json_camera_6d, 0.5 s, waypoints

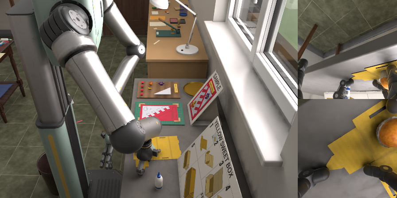R -12 307 1225, 4 78 63, 40 -59 70, 49, tips 0 -36 128, 23 101 131, 0 31 131, -23 101 131. L -120 271 1245, 35 93 15, 70 -36 61, 126, tips 0 76 145, 23 -103 129, 0 -74 147, -23 -103 129. Base. Camera 963, -1 -81 -58
{"right": {"position": [-0.012, 0.307, 1.225], "rotation": [-0.914, -0.229, 0.336, 0.405, -0.587, 0.701], "gripper": 0.049, "thumb": [0.000, -0.036, 0.128], "index": [0.023, 0.101, 0.131], "middle": [0.000, 0.031, 0.131], "ring": [-0.023, 0.101, 0.131]}, "left": {"position": [-0.120, 0.271, 1.245], "rotation": [-0.621, 0.105, 0.776, 0.702, -0.365, 0.612], "gripper": 0.126, "thumb": [0.000, 0.076, 0.145], "index": [0.023, -0.103, 0.129], "middle": [0.000, -0.074, 0.147], "ring": [-0.023, -0.103, 0.129]}, "base": [0.000, 0.000, 0.000]}

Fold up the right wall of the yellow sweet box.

{"right": {"position": [-0.012, 0.303, 1.228], "rotation": [-0.912, -0.233, 0.336, 0.407, -0.601, 0.688], "gripper": 0.047, "thumb": [0.000, -0.033, 0.129], "index": [0.023, 0.104, 0.128], "middle": [0.000, 0.032, 0.131], "ring": [-0.023, 0.104, 0.128]}, "left": {"position": [-0.118, 0.275, 1.251], "rotation": [-0.639, 0.110, 0.761, 0.699, -0.329, 0.635], "gripper": 0.118, "thumb": [0.000, 0.073, 0.146], "index": [0.023, -0.103, 0.129], "middle": [0.000, -0.074, 0.147], "ring": [-0.023, -0.103, 0.129]}, "base": [0.000, 0.000, 0.000]}
